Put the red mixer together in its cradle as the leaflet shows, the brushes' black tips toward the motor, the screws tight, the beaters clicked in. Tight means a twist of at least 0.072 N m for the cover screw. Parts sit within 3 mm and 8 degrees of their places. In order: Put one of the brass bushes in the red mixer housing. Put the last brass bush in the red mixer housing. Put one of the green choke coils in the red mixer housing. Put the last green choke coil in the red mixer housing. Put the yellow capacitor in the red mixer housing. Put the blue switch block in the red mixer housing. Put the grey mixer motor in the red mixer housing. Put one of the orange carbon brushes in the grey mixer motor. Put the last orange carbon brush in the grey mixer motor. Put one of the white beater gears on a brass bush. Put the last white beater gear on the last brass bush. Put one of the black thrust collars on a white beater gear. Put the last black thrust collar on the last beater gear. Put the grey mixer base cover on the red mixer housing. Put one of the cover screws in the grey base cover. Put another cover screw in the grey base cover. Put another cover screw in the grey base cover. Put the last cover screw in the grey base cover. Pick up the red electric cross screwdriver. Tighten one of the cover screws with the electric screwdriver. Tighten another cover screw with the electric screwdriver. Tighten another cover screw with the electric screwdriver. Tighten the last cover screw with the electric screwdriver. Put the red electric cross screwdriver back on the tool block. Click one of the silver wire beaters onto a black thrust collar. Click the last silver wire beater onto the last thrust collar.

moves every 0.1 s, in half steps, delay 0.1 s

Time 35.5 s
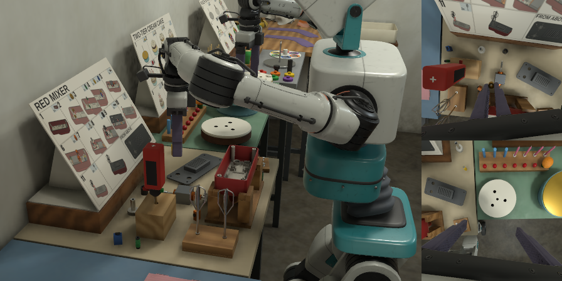C524 R531624647500600500539500592128e593575684 L486638543499600501492499600013e505564468

L609504475e517488472
L592512481e512492479
L571520487
L545538491
L526554495
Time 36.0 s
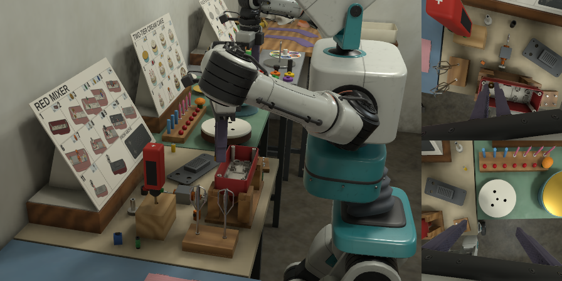C524 R531624647500600500539500592128e594574684 L509639538499600500489500599013e508562463

L512556498
L504546499
L500524500500500500500
L500508500
hold
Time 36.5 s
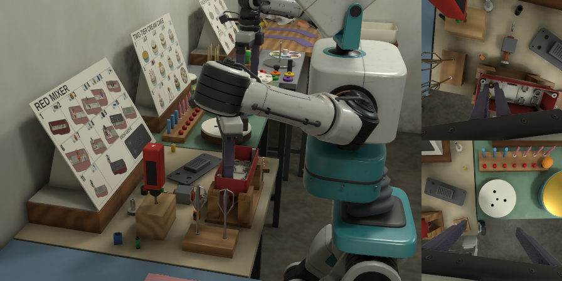C524 R531624647500600500539500592128e594574684 L512651537500600500489500599013e505567464

hold
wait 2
L502502500
L502504500
L500508500
L500510502
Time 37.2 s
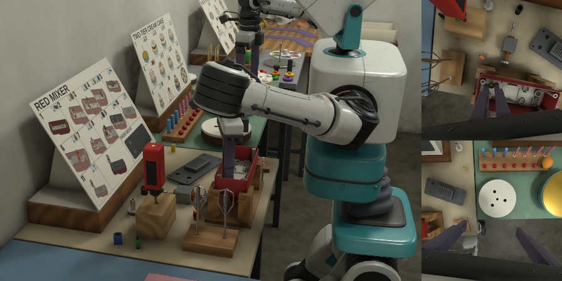C524 R531624647500600500539500592128e594574684 L513652537500600500489500599013e505567464

L500510502
L500510500
L500512500
L500510500
L500510500
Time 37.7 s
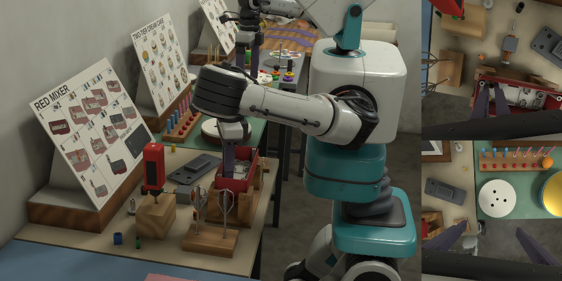C524 R531624647500600500539500592128e594574684 L513655537500600500489500599013e504569465

L500510500
L500510500
L500510500
L500510500
hold
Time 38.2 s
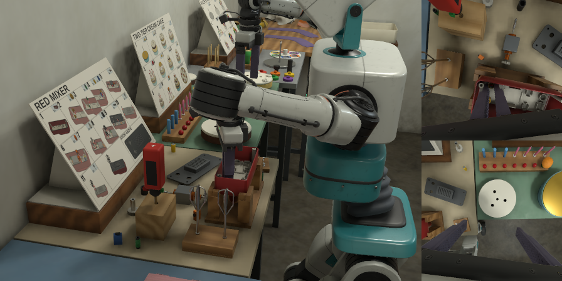C524 R531624647500600500539500592128e594574684 L513658537500600500489500599013e504570465

hold
hold
L500500500
hold
hold
hold
L500500500500500500515
L500500500500500500505
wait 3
